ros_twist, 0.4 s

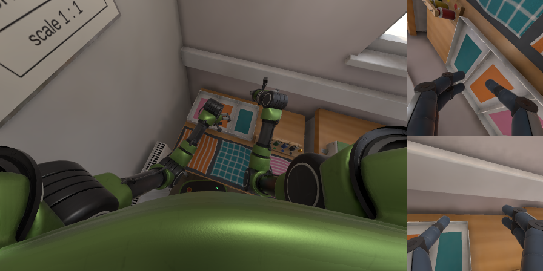R 606 -379 279, 64 -55 -53, -43 -83 35, 90, tips 0 -53 146, 12 54 147, -12 54 147. L 509 -154 139, 25 -61 -75, -11 75 -65, 35, tips 0 27 145, 12 -25 146, -12 -25 146. Base. Head -3 66. Camera 93 -5 877, 40 -2 -91, -5 -100 0

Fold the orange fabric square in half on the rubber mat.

right_twist: {linear: {x: 0.003, y: 0.126, z: -0.089}, angular: {x: 0.28, y: 0.20, z: 0.03}}
right_gripper: {position: 0.082}
right_thumb: {thumb_x: 0.000, thumb_y: 0.011, thumb_z: 0.001}
right_index: {index_x: 0.000, index_y: -0.009, index_z: 0.001}
right_middle: {middle_x: 0.000, middle_y: -0.009, middle_z: 0.001}
left_twist: {linear: {x: 0.019, y: 0.102, z: -0.029}, angular: {x: -0.15, y: 0.20, z: 0.68}}
left_gripper: {position: 0.035}
left_thumb: {thumb_x: 0.000, thumb_y: 0.000, thumb_z: 0.000}
left_index: {index_x: 0.000, index_y: 0.000, index_z: 0.000}
left_middle: {middle_x: 0.000, middle_y: -0.002, middle_z: 0.000}
cmd_vel: {linear: {x: 0.000, y: 0.000}, angular: {z: 0.000}}
head: {pan: 0.00, tilt: 0.00}
